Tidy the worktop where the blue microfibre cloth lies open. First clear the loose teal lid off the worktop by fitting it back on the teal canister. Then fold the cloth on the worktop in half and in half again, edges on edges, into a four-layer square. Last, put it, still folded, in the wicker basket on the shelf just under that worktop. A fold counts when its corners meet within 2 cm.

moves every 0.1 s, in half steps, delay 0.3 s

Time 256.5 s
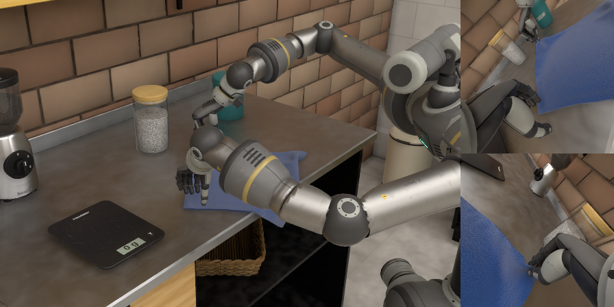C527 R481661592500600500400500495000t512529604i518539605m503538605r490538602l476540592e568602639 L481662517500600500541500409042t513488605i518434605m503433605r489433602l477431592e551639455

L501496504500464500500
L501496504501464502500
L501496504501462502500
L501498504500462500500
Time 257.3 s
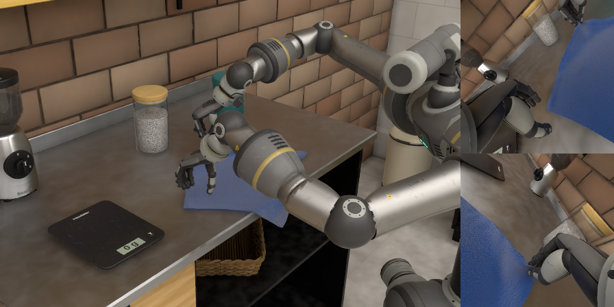C527 R481661592500600500400500495000t512529604i518539605m503538605r490538602l476540592e568602639 L482658519500600500583500444042t513488605i518434605m503433605r489433602l477431592e553637451

L499498506500464500500
L501498504500466500500
L501498504500478500500
hold
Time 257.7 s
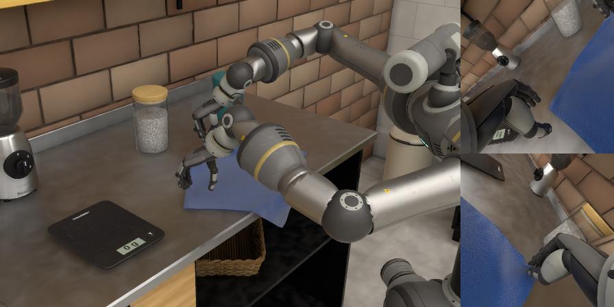C527 R481662592500600500400500495000t512529604i518539605m503538605r490538602l476540592e568602639 L482658520500600500595500469042t513488605i518434605m503433605r489433602l477431592e552635452

hold
hold
L484518512500488500500
L469538522500476500500
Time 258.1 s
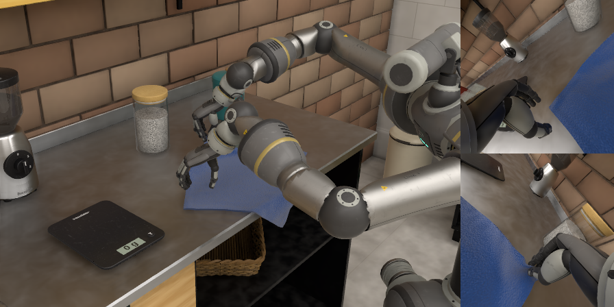C527 R481661592500600500400500495000t512529604i518539605m503538605r490538602l476540592e568602639 L482657521500600500598500481042t513488605i518434605m503433605r489433602l477431592e551635455

L462548530499472498500
L464542526500474500500
L479524515501484502500
L494510505
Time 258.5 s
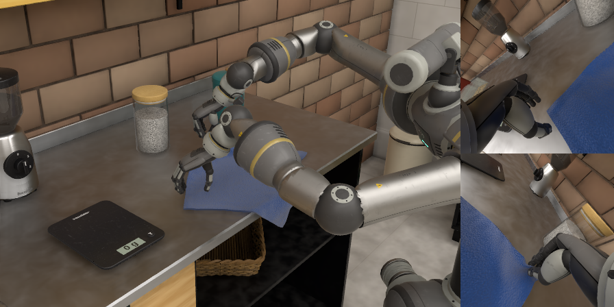C527 R481662592500600500400500495000t512529604i518539605m503538605r490538602l476540592e568602639 L477663524500600500600500492042t513488605i518434605m503433605r489433602l477431592e550636459

hold
hold
hold
L500500500
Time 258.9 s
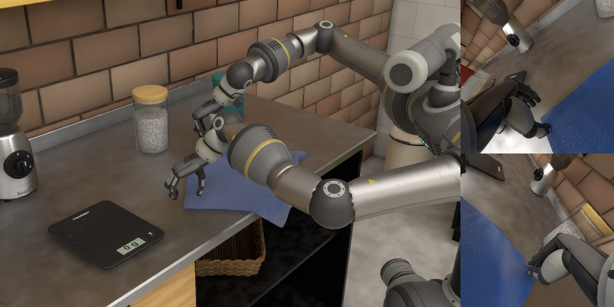C527 R481661592500600500400500495000t512529604i518539605m503538605r490538602l476540592e568602639 L474667526500600500600500502042t513488605i518434605m503433605r489433602l477431592e548638467

L500508500500498500500t500497500i500503500m500503500r500504500l500504500
L498524501t500495500i500505500m500505500r500505500l500505500e500504500
L498534501499498498500t500495500i500505500m500505500r500505500l500505500
L499530498t500495500i500505500m500505500r500505500l500505500
L500522500500498500500t500496500i500505500m500505500r500505500l500505500
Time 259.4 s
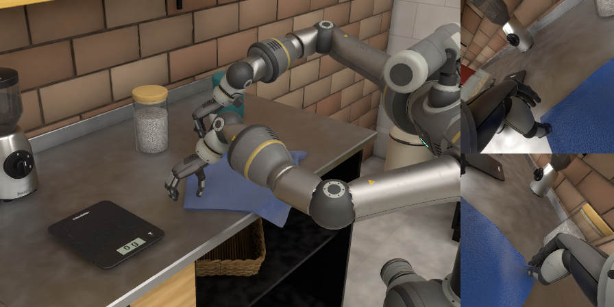C527 R481661592500600500400500495000t512529604i518539605m503538605r490538602l476540592e568602639 L474668527500600500600500503039t513487605i518435605m503435605r489435602l477434592e548638467

Lt500496500i500505500m500505500r500505500l500505500
L500506500t500495500i500505500m500505500r500505500l500505500
Lt500495500i500505500m500505500r500505500l500505500
Lt500494500i500505500m500505500r500505500l500505500
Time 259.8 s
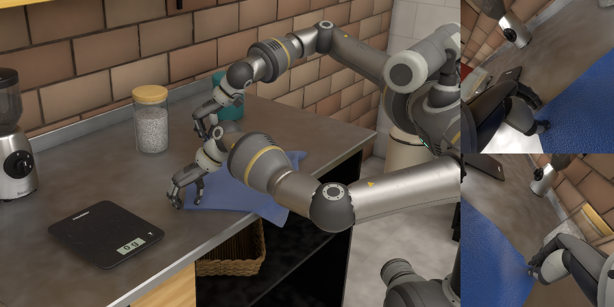C527 R481661592500600500400500495000t512529604i518539605m503538605r490538602l476540592e568602639 L473673527500600500600500504028t513482605i518442605m503441605r489442602l477440592e548640467

Lt500493500i500505500m500505500r500505500l500505500
Lt501493499i500505500m500505500r500505500l500505500
Lt501492499i500505500m500505500r500506500l500505500
Lt501492499i500505500m500505500r500506500l500505500
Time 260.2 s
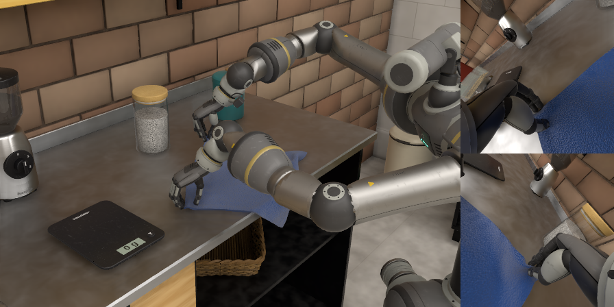C527 R481661592500600500400500495000t512529604i518539605m503538605r490538602l476540592e568602639 L474673527501600500600499504019t512480605i518448605m503448605r489448602l477446592e548640467

Li500506500m500505500r500506500l500505500
Lt500494500i500506500m500505500r500506500l500506500
Lt500494500i500507499m500506500r500506500l500506500
Lt500498500i500506498m500506500l501505500
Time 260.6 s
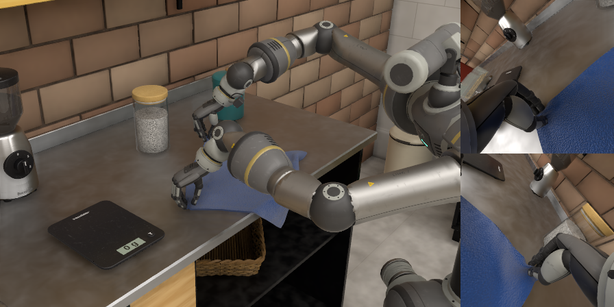C527 R481661592500600500400500495000t512529604i518539605m503538605r490538602l476540592e568602639 L474673527501600500600499504008t512474605i518454606m503454605r489455603l476453592e548640467

Lt501489497i499506498m501503499
Lt503475490i498513494m501505496
Lt505464482i497519490m501508494
R497504510500502500500 L495496506498502501500t505463480i497520489m501510494
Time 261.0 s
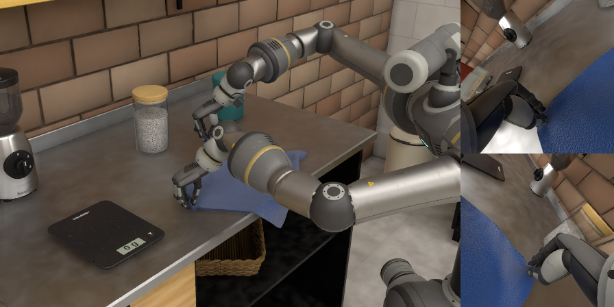C527 R481661592500600500400500495000t512529604i518539605m503538605r490538602l476540592e568602639 L474673527500600500600500504002t512473606i518459605m503460606r489461603l477459592e548640467

R493512525498508501500e504516509 L487476517500506503500
R492516540500512503500 L482458530501510504500
R494510546500514503500 L480450537501512504500
R491494549501514504500 L476454542500514503500t505464480
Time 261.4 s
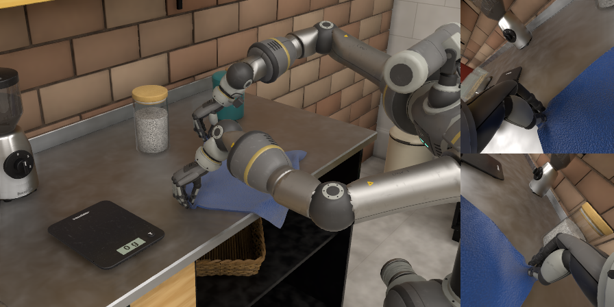C527 R481662593500600500400500496000t512529604i518539605m503538605r490538602l476540592e568602639 L473673528500600500600500503000t512470605i518459605m503460605r489462603l477460592e548640468

R488480555501516504500 L472460547501516504500
R488468558501516504500 L473460552501516504500i496521489
R490456554501514504500 L475456550500514507500e496462552
R491448549501514504500 L477446544501512512500i496522488e498450541
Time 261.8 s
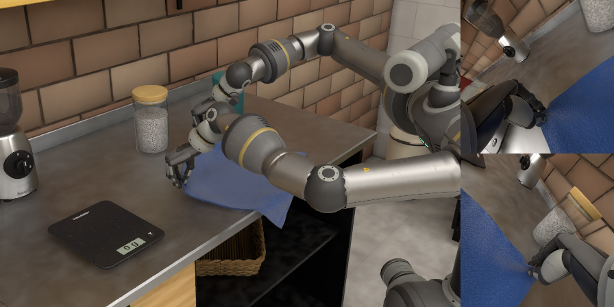C527 R479663603497600500400497506000t512529604i518539605m503539605r490538602l476540592e570605642 L468663536498600500600502493000t512470605i518458605m503460605r489462603l477460592e546634475

R494442539502512506500 L481442538502512513500t505464480e500446527
R493440532502510506500 L483440535502510513500e501444522
R493440532502508506500 L485440531502508513500e504446522
R493452525501506504500 L488452524503506510500e505458516
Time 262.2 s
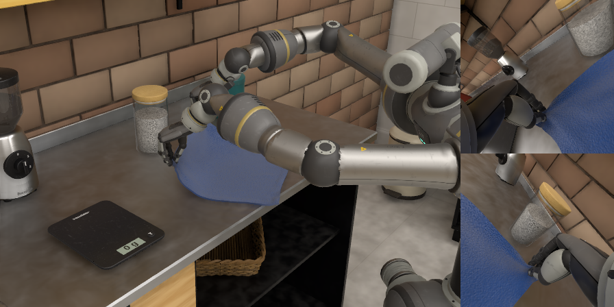C527 R477653614494600501402494517000t512529604i518539605m503539606r490538602l476540592e574603644 L463652546491600501598509483000t512469605i519458605m503460605r489462603l477460592e546626486

R498474511 L495474511502504506500e503478508
L498496501
Lm502510494
hold
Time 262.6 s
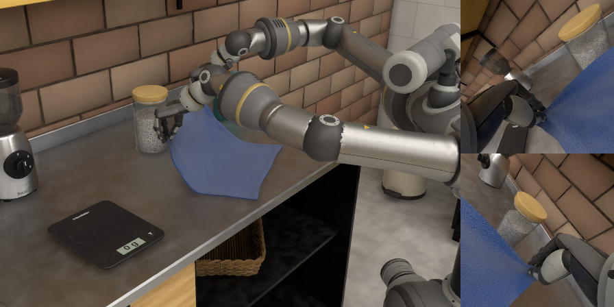C527 R476641620490599502403490522000t512529604i518539605m503539606r490538602l476540592e576600645 L460641552483599503596517478000t512469605i518458605m503460605r489462603l477460592e546615491

hold
hold
R500500500
hold
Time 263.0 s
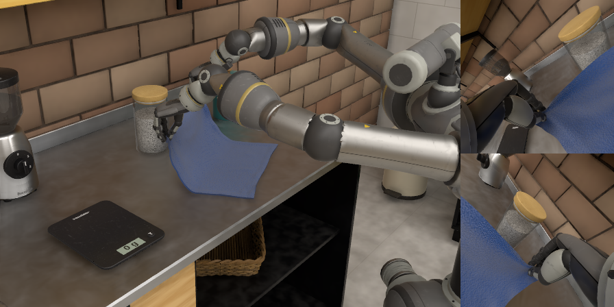C527 R476642620490599502403490522000t512529604i518539605m503539606r490538602l476540592e576600645 L460641552483599504596517478000t512469605i518458605m503460605r489462603l477460592e546614491

hold
R536504491500502503500 L533504491501500502500
R570510481502502506500 L566510482
R588510476503502508500 L586512475500502503500
R588510476502502506500 L585510478501504504500
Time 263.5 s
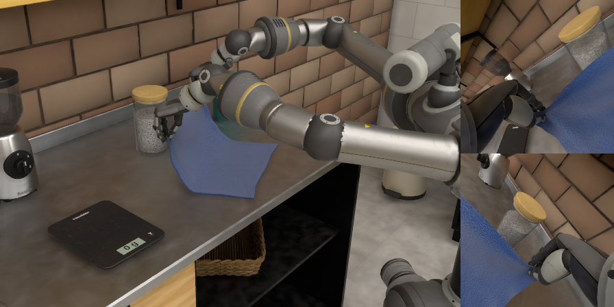C527 R476641620490599502403490522000t512529604i518539605m503539606r490538602l476540592e576600645 L460641552483598504596517478000t512469605i518458605m503460605r489462603l477460592e546614491

R588518478502502506500 L584518479e508506423
R585522478502502506500 L582524477501502502500e511506430
R584530479501502504500 L581530479501502502500e513512439
R581538479501502504500 L576538479501502502500
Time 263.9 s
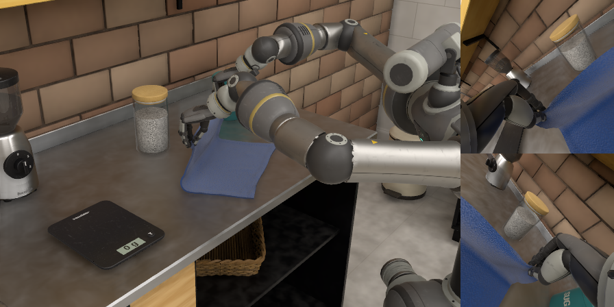C527 R494644615485599504404484524000t512529604i518539605m503539606r490538602l476540592e587604653 L477644547480598505595521476000t512469605i519458606m503460605r489462603l477460592e546617472

R573552482501502504500 L570550481
R564558483501500504500 L562558483500502503500
R554560486501500504500 L551560485
R542556487 L542556490e508528480
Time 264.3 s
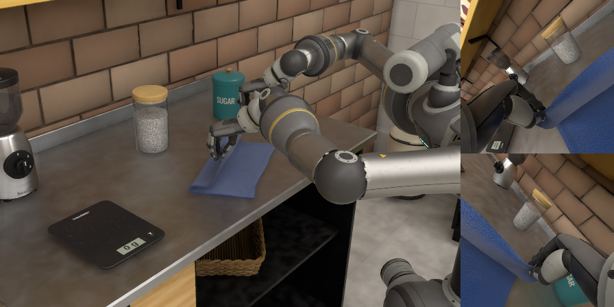C527 R512651611480598505405479525000t512529604i518539605m503539606r490538602l476540592e598612659 L494651543478597506594523476000t512469605i519458606m503460605r489462603l477460592e549619459

R535556490 L533556491e507524485
R530556493500502500500 L529556492e508528487
R519538496 L519536496e506522491
L508514497e502508496
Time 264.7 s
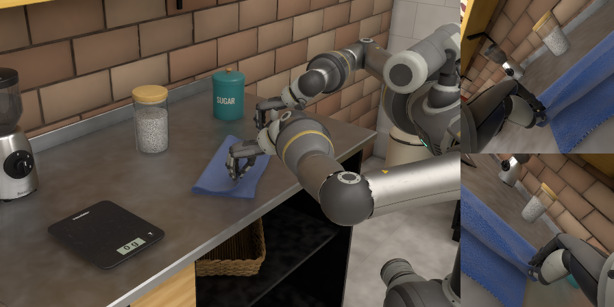C527 R522663607477597506406477525000t512529604i518539605m503539606r490538602l476540592e605620661 L504663540477597506594524475000t512469605i519458606m503460605r489462603l477460592e551626453

L500502500
R500500500
hold
hold
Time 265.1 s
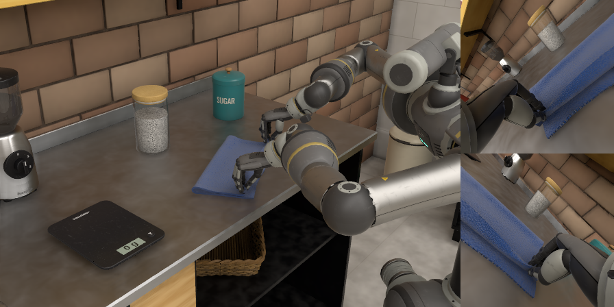C527 R526669607477597506406476526000t512529604i518539605m503539606r490538602l476540592e606622661 L508669539477597506594524475000t512469605i519458606m503460605r489462603l477460592e552630451

R503500500t505530485i497484491m501492495r499502500l500502501 L502498499t504468483i497519490m502508496r500498500l499498500
R504500499499500496500t502514495i499500499m500506500r498512502l497510502 L504500499499500496500t502485493i499501499m501495499r499491501l497488502
R506500498498500494500t501491501i500521503m500524502r498524501l498523501 L506500498498500494500t500510500i500483501m499482501r498475501l497478502
R506500498498500494500t501480501i500524501m500526500r500527500l500524500 L506500498498502494500t499522500i500475500m499477501r499473500l500474500
R507500500498500494500t501476501i499525499r501516499l503518499 L506500498498502494500t499526501i499479499m499481500r501480499
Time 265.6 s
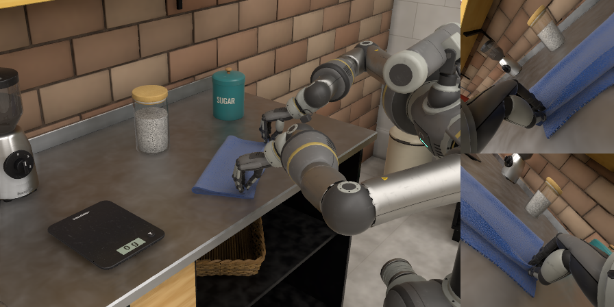C527 R526670607478597506406477526000t512529604i518540605m503540606r489539603l476541592e606623661 L508669539478597506594523475000t513469605i518457606m506459606r489461603l477459592e552630451

R506498498500500493500t500486500i499513498m500510498r502508498 L506500498500500493500t500515500i499488498m499487499l502492498
R506498498500500493500t500496500r501504499l502505499 L506500498498500494500t500505500i499496499m499494499r501497499l502496499
R508500497497500492500 L508500497497500492500i500499500
R516500495493500480500l500502499 L516498495494500482500t500499500
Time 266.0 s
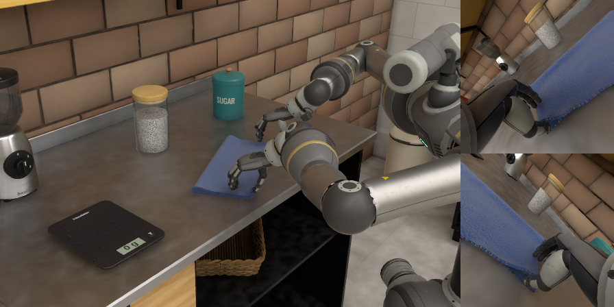C527 R528669606482598505405482526042t513511605i518567606m503566606r489566603l476567593e606623661 L509669539482598505595518474042t512489605i518433606m504435606r489433603l476432593e552630451

R527496493491500470500 L525496494493500470500
R530480493492500469500 L530484493492500469500
R529464492494500475500 L530470493493500473500e495468506
R516438495497500485500 L525444497495500484500e496458505
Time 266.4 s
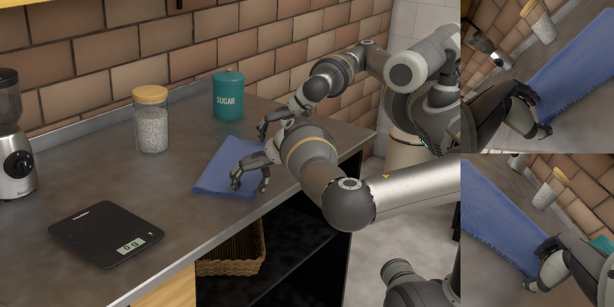C527 R531669605493600502404493527047t513510605i517569605m503569605r489569602l477571592e606622661 L512669538493600502596508474047t512490605i518431605m503431605r489431602l477429592e551629451

R504424499499496496500 L518428504498502494500e499456506
R495442504500484500500 L514438522500512500500
R487474507498470501500 L511462539501522502500
R477494509498462501500 L506486553501528502500
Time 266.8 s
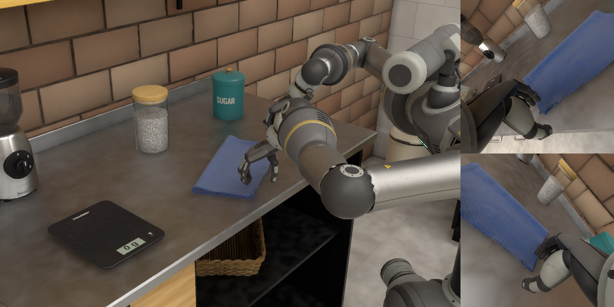C527 R536660604508600498404509526047t513510605i517569605m503569605r489569602l477571592e605620661 L518661537509600498596491474046t512490604i518431605m503431605r489431602l477429592e551623452

R473498510498460501500 L504496556501530502500
R473500510500462503500 L505500558503532500500
R471502511498462504500 L507502557503532500500
R468504511500462503500 L504504556501530502500e491502536
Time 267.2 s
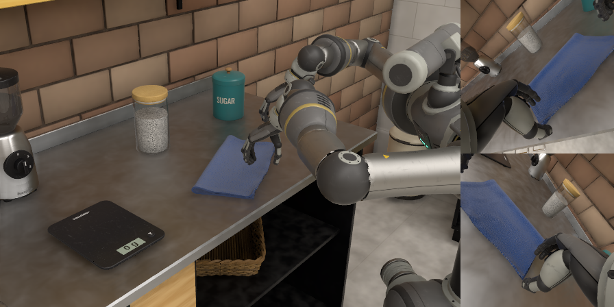C527 R533654605508600499400508504047t513510605i517569605m503569605r489569602l477571592e607620662 L520653545507600497591492458046t512490604i518431605m503431605r489431602l477429592e549618457

R467502512500462503500 L502504558501528502500e491500539
R468502511498460501500 L504502556501530502500
R469504512498460501500 L504502556503530500500
R469504512498462504500 L504502556504530502500
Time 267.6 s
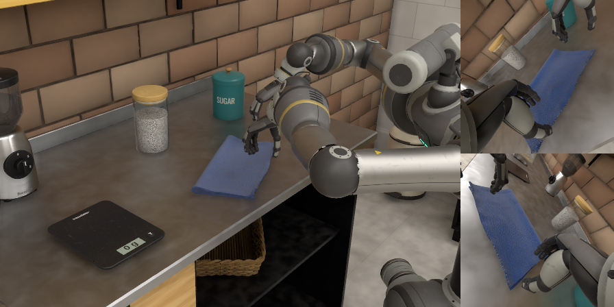C527 R526654608506600500403506476047t513510605i517569605m503569605r489569602l477571592e608621662 L521654557506600497579493439046t512490604i518431605m503431605r489431602l477429592e547619465

R468502511498462504500 L505502558504530502500
R468502511500462503500 L505502558501530502500
R469502512500460503500 L505502558501530502500
R469504512500460503500e467486489 L504504556503530500500e501502549
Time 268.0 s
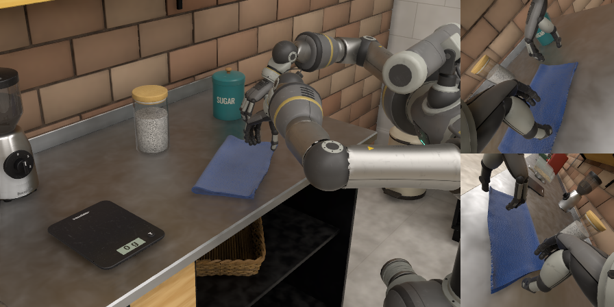C527 R520655610505600500414504450047t513510605i517569605m503569605r489569602l477571592e605619661 L522654570504600497563495423046t512490604i518431605m503431605r489431602l477429592e546621474

R469504512500462503500 L504502556503530500500e502490548
R471504511498462501500 L504502556501530502500e504482549
R473504510498462501500 L505504558501530502500e505482551
R474506509500460503500 L504502556503530500500e509484553
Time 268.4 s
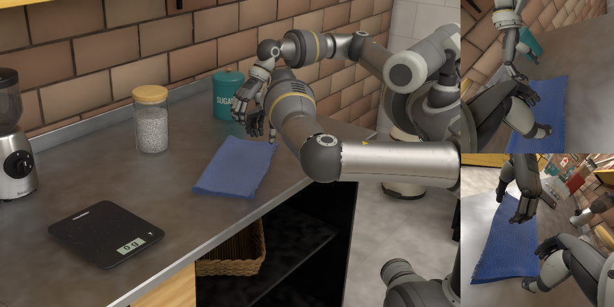C527 R513655613503600501432503427047t513510605i517569605m503569605r489569602l477571592e599614659 L523655582503600498544497410046t512490604i518431605m503431605r489431602l477429592e545622484

R477506509500460503500 L504502556503530500500e511488556
R479506508500462503500 L504502556502532503500e513492559
R479516508500466503500 L504506556502532503500e515504565
R477542509498480501500 L503510552501532502500e518510566
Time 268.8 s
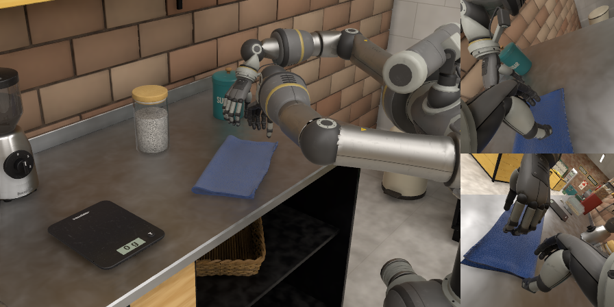C527 R507656615501600501455501411047t513510605i517569605m503569605r489569602l477571592e591611656 L524655594502600498523498403046t512490604i518431605m503431605r489431602l477429592e546619495

R480564507500492500500 L505518548503530500500e520510562
R489550505 L503544538503518500500e516522545
L502562523501506502500e510532527
R500500500 L503546510
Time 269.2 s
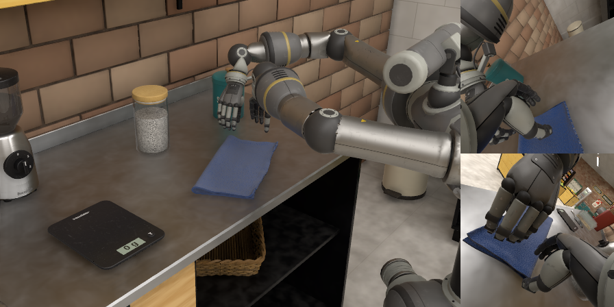C527 R502663616500600500474500404047t513510605i517569605m503569605r489569602l477571592e582611652 L525657606501600499500499400046t512490604i518431605m503431605r489431602l477429592e550619509

L500516503
hold
hold
hold
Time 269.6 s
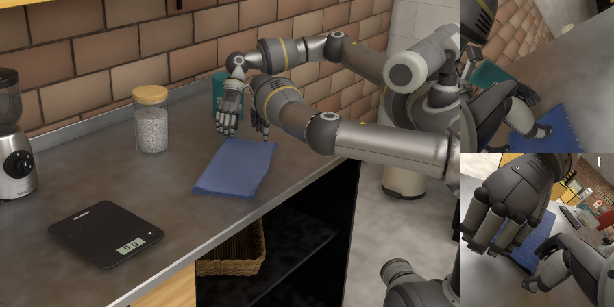C527 R501667617500600500474500403047t513510605i517569605m503569605r489569602l477571592e580613651 L525666610500600500495500400046t512490604i518431605m503431605r489431602l477429592e552624516

R510516493492514503500t500502500i500498500m500498500r500498500l500498500 L506516501t500498500i500502500m500502500r500502500
R516532488486526505500t500505500i500495500m500495500r500495500l500495500 L510532500t500495500i500505500m500505500r500505500l500503500
R515536494490520503500r500495500l500495500 L508536501t500495500i500505500
R505526496t500504500i500495500m500495500r500495500l500495500 L502528499t500495500i500505500m500505500r500505500l499503499
R500516500t500504500i500495500m500495500r500495500l500495500 L499514498t500496500i500505500m500505500r500505500l499503499
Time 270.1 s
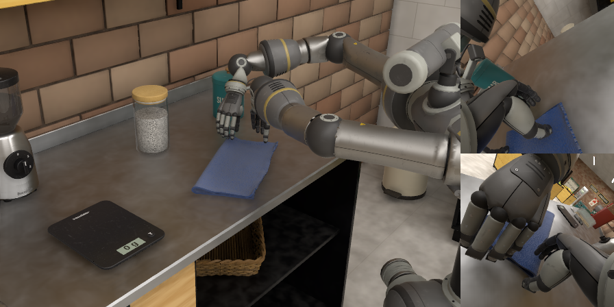C527 R503669616499600497468497405045t513511605i517568605m503568605r489568602l477570592e582613652 L526669610500600500495500400044t513489605i518432605m503432605r489432602l477429592e552625516

R500508503500500500500t500504499m500495500r500495500l500495500 L500506500t500496500i500505500m500505500r500505500l500504500
Rt500505499i500496500m500495500r500495500l500495500 Lt500496500i500505500m500505500r500505500l500506500
Rt500504500i500496500m500495500r500495500l500495500 Lt500495500i500505500m500505500r500505500l500506500
Rt500503500i500496500m500495500r500495500l500495500 L501504502i500505500m500505500r500505500l500505500
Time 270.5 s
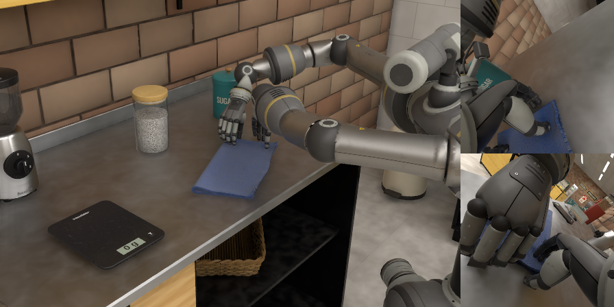C527 R504673615497600494462493408033t513516605i517562605m503562605r489561602l477563592e585616654 L527673610500600500495500400033t513484605i518439605m503439605r489439602l477434591e552628515

R498506504t499503500i500496500m500495500r500494500l500495500 Lt500494500i500506500m500505500r500505500l500505500
Rt499504500i500496500m500495500r500494500l500495500 Lt501494500i500506500m500505500r500505500l500505500
R498506504i500496500m500495500r500494500l500495500 Lt501493500i500506500m500505500r500505500l500505500
Rt500504500i500496500m500495500r500494500l500495500 Lt501492500i500506500m500505500r500505500l500505500
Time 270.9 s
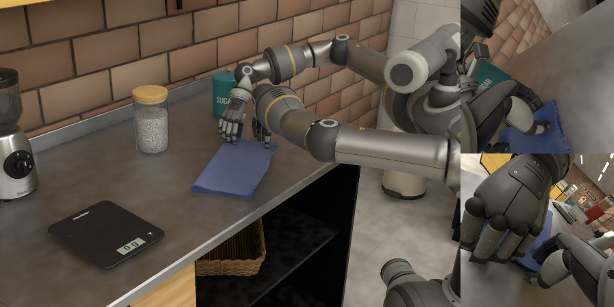C527 R503673615497600493462493408024t513521604i517558605m503557605r489556602l477556592e585616654 L527673610500600500495500400025t512483605i518445606m503445605r489445602l477441592e552628515

Rt500504500i500495500m500495500r500494500l500495500 L501506502t501492500i500506500m500505500r500505500l500505500
R498508504t500504500i500495500m500495500r500494499l500495500 Lt501491499i500507500m500505500r500505500l500505500
Rt500504500i500495500m500495500r500493499l501495500 L501506502t501494499i500507499m500506500r500506500l500505500
Rt500504500i500495500m500495500r500494500l501495500 Lt501496499i500507498m500506500r500506500l500505500
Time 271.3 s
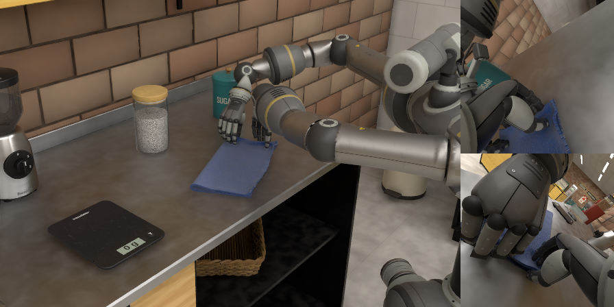C527 R503673615497600493462493408016t512525604i517554605m503552605r489548603l476550592e585616654 L527673610500600500495500400014t512478605i518453606m503451605r489451602l477448592e552628515

R498508504t500505500i500495500m500495500r500495500l500495500 Lm500506499r500506500l500505500
Rt500505500i500494500m500495500l500495500 Lt502490498i499505499m500502499r501505499l500506500
Rt499506500i500493500m500494500 L500506500t503476492i498511495m501505497l500505500
Rt499507499i500492498m500499499 Lt505465484i498517491m501508495
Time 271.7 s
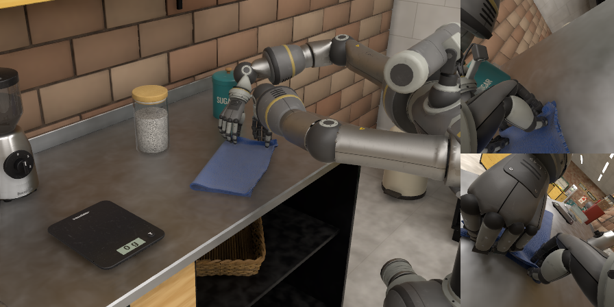C527 R503673615497600493462493408007t513529605i517549606m503547605r489541603l477544592e585616654 L527673610500600500495500400006t511476605i518459605m503458606r489458603l477454592e552628515

R497506507t499503499i500491498 L501502502t506463481i498519490m501509494r500501500
R498486504505500496500t500511496m501495498 L500482500
R497462500508500497500t501524490i499486494m501491497 L500458497
R496444495510500497500t503535482i498480491m501488495 L501442494t506465481i497520489m502510495
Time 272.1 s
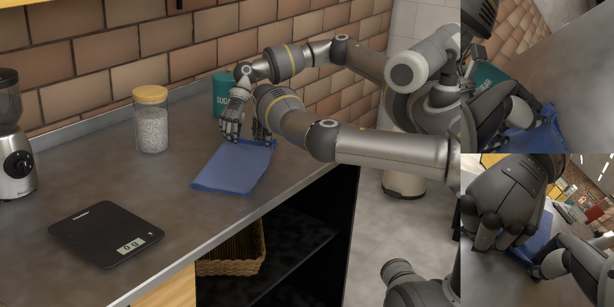C527 R503673615497600493462493408003t513530606i518546606m503546606r489539602l477540592e585616654 L527673610500600500495500400001t511472605i517460605m503459605r490461602l476460592e552628515

R498442494508500497500t504538479i497479490m501488494 L501442494t506465481e500464497
R498466497505500496500i497479489 L500466497m502511495e500474500
R498490501i498478489 Lt506465481
L500502500
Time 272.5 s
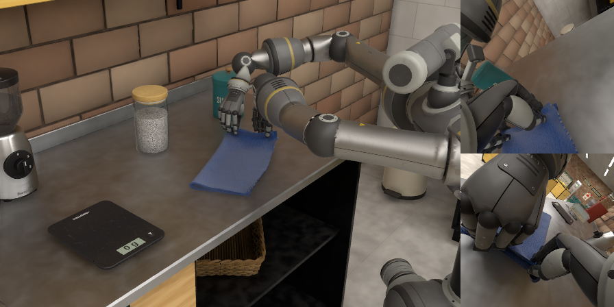C527 R503664614499600499462498407000t514531605i518545606m505544606r489539602l477539592e585613653 L527664610500600500495500400000t511471604i518459605m502458605r489461602l477460592e552624514

hold
Lm501512494
hold
hold
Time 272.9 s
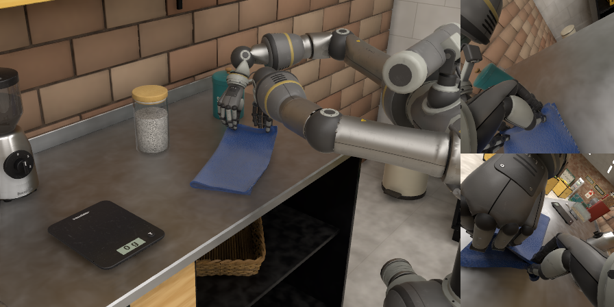C527 R502662614501600500462500407000t515532605i518545606m507544606r489539602l477539592e584611653 L527661609500600500495500400000t512470604i518459605m503459606r489461603l477460592e552621514

Lt506464481
hold
L500502500
R500506500 L494518502m501512493
R498510501 L490536503
R500514503 L485546503
